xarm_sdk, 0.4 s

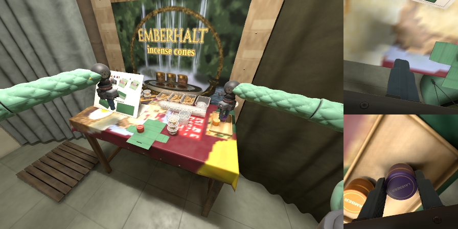R 707 -513 31, 0 0 -100, 25 -97 0, 42. L 833 180 129, 0 -1 -100, -58 -81 0, 0. Camera 147 -23 511, 80 -19 -57, -23 -97 0
right.set_servo_cartesian([706.9, -513.4, 31.4, -179.8, -0.1, 14.2])
right.set_gripper_position(328)
left.set_servo_cartesian([833.1, 180.3, 128.9, 179.8, -0.3, -35.7])
left.set_gripper_position(0)

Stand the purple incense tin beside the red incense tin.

right.set_servo_cartesian([707.1, -512.8, 50.3, -179.8, -0.2, 14.2])
right.set_gripper_position(266)
left.set_servo_cartesian([833.2, 180.2, 128.9, 179.8, -0.3, -35.7])
